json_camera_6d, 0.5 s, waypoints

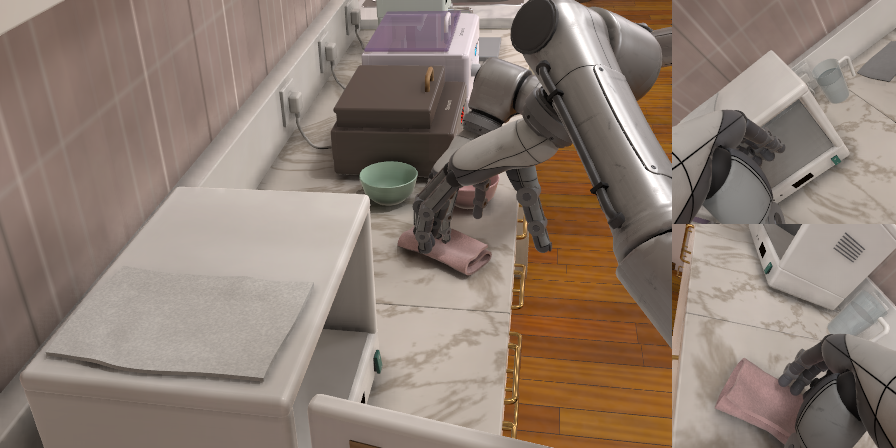R 208 -3 1357, 7 86 50, -77 37 -52, 74, tips 11 6 134, 25 96 136, 6 96 136, -11 94 132. L 164 12 894, 8 86 50, 97 5 -23, 104, tips 9 10 133, 25 -112 135, 6 -113 135, -11 -113 131. Camera 740, -7 -86 -50
{"right": {"position": [0.208, -0.003, 1.357], "rotation": [0.636, 0.348, -0.689, -0.769, 0.368, -0.523], "gripper": 0.074, "thumb": [0.011, 0.006, 0.134], "index": [0.025, 0.096, 0.136], "middle": [0.006, 0.096, 0.136], "ring": [-0.011, 0.094, 0.132]}, "left": {"position": [0.164, 0.012, 0.894], "rotation": [0.222, -0.501, 0.837, 0.972, 0.046, -0.230], "gripper": 0.104, "thumb": [0.009, 0.010, 0.133], "index": [0.025, -0.112, 0.135], "middle": [0.006, -0.113, 0.135], "ring": [-0.011, -0.113, 0.131]}}

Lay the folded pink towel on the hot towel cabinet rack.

{"right": {"position": [0.183, -0.012, 1.341], "rotation": [0.667, 0.331, -0.668, -0.742, 0.384, -0.550], "gripper": 0.075, "thumb": [0.011, 0.005, 0.134], "index": [0.025, 0.097, 0.136], "middle": [0.006, 0.096, 0.136], "ring": [-0.011, 0.097, 0.131]}, "left": {"position": [0.163, 0.012, 0.894], "rotation": [0.222, -0.501, 0.836, 0.972, 0.047, -0.230], "gripper": 0.104, "thumb": [0.009, 0.010, 0.133], "index": [0.025, -0.112, 0.135], "middle": [0.006, -0.113, 0.135], "ring": [-0.011, -0.113, 0.131]}}
